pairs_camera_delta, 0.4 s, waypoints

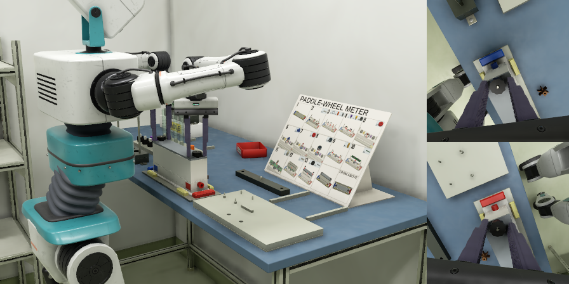R -51 30 1589, 1 97 24, -100 1 -2, 37. L -178 -19 1790, 1 97 25, 97 -7 24, 37. Base. Camera 550, -1 -97 -24

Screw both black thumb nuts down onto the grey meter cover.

R: position x=+1 y=+0 z=+0 rotation rx=-0.1 ry=-7.8 rz=-1.9 grip=-17 | L: position x=+0 y=+0 z=+1 rotation rx=-0.1 ry=-7.8 rz=-1.9 grip=-17 | base forward=-1 left=+0 turn_left=+0.0
